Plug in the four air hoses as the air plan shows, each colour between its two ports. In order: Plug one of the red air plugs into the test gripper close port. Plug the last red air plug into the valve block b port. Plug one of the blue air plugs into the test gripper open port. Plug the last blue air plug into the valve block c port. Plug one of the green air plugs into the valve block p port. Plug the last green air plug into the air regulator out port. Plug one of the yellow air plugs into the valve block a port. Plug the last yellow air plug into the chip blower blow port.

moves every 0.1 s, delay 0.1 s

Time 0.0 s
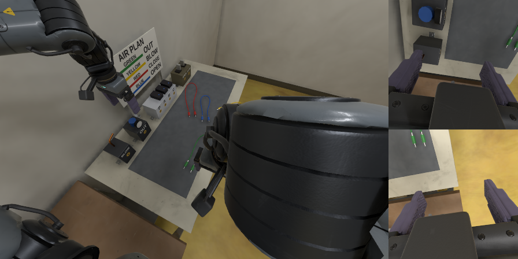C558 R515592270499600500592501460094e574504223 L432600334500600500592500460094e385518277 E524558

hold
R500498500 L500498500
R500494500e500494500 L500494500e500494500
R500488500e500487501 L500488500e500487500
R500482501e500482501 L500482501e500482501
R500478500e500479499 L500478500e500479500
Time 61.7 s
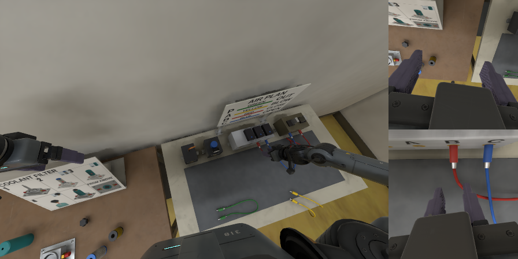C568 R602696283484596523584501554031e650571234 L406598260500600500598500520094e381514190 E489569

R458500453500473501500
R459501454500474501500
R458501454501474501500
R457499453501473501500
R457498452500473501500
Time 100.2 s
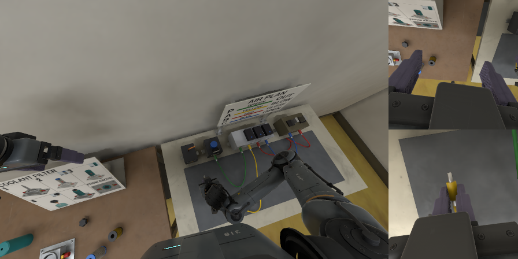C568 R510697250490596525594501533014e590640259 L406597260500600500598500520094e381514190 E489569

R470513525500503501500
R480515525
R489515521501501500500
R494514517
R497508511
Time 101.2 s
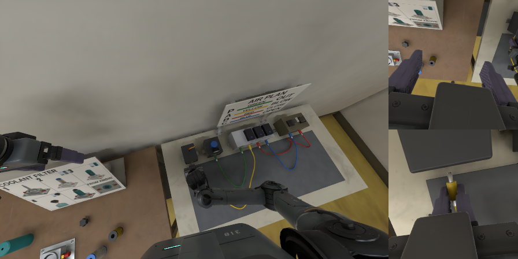C568 R497706264491596526596501529014e582651235 L406598260500600500598500520094e381514190 E489569

hold
R501500501
R502500502
R502500503
R503500503499500500500
R502499504
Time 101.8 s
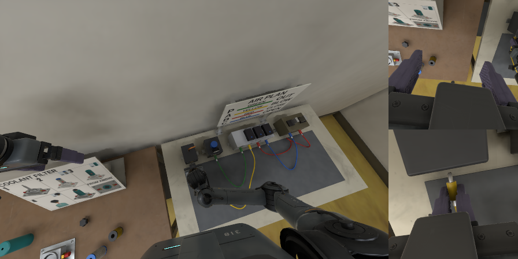C568 R498706265491596525596501529014e583651233 L406598260500600500598500520094e381514190 E489569

R499499505
R498500505
R498500505
R498500505
R498500507
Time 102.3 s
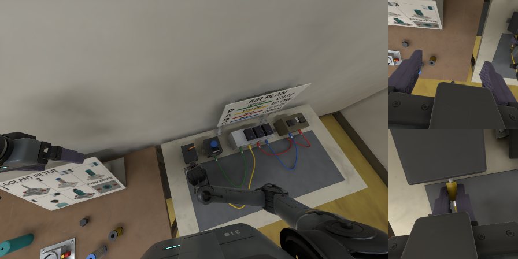C568 R498706267492597524596501529014e581652232 L406598260500600500598500520094e381514190 E489569

R498500509
R497500511
R497501509
R498501509
R497501510
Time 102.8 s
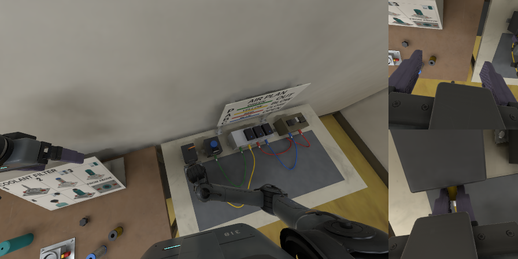C568 R497706269492597524596501529014e580652231 L406598260500600500598500520094e381514190 E489569

R496500512
R497500511
R499500502
hold
hold
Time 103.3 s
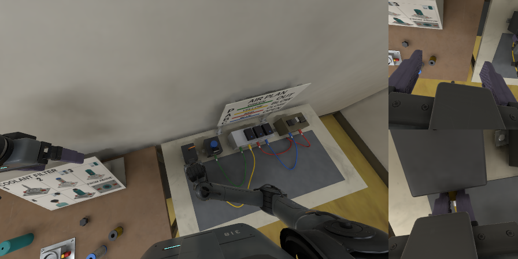C568 R497706270492597525596501529014e580652230 L406598260500600500598500520094e381514190 E489569

hold
hold
hold
R500500500
R500500498
hold
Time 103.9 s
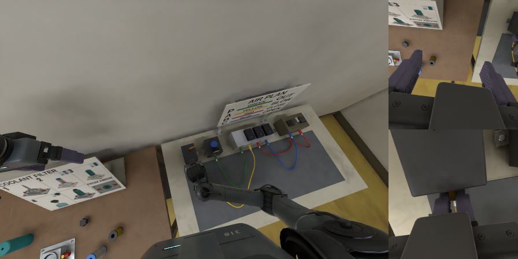C568 R497706270491596525596501529014e580652230 L406598260500600500598500520094e381514190 E489569

hold
R500500498500500500517
hold
hold
hold
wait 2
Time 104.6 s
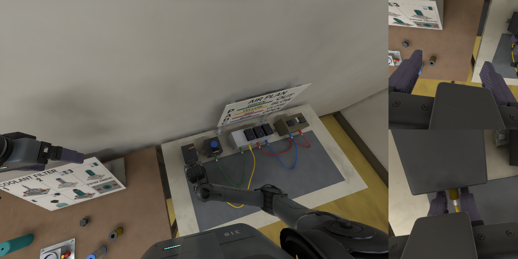C568 R497706269491596525596501529031e581652231 L406598260500600500598500520094e381514190 E489569

R501498500
R501487495
R502474490501500501500
R505466483503500501500e518476563
R507464473504500501540e516466570
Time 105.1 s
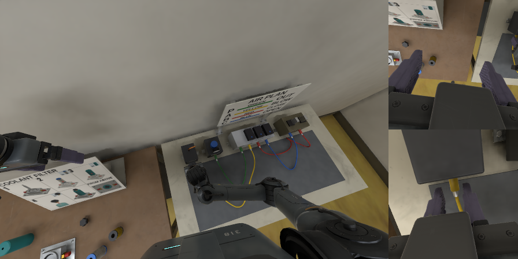C568 R497698266490596527596502529031e586646250 L406598260500600500598500520094e381514190 E489569

R510468466505500501540e502461570
R511472462506500502540
R511477464505500502540
R512481468504500501540e471473533
R510485471503500500540e477486516
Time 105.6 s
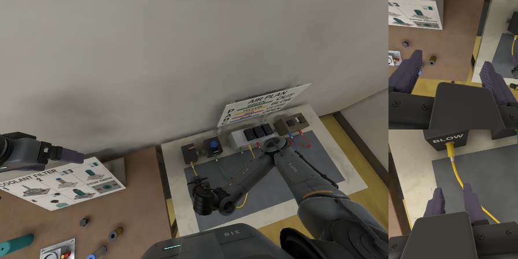C568 R503682248487592537596501529046e576625282 L406598260500600500598500520094e381514190 E489569

R507488476502500500540e485496505
R504494485
hold
hold
R500500500
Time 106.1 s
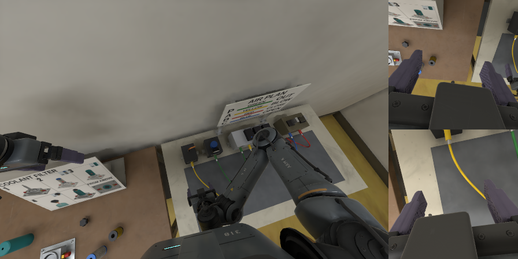C568 R506678240487591540596501529093e572624283 L406598260500600500598500520094e381514190 E489569

hold
hold
hold
hold
hold
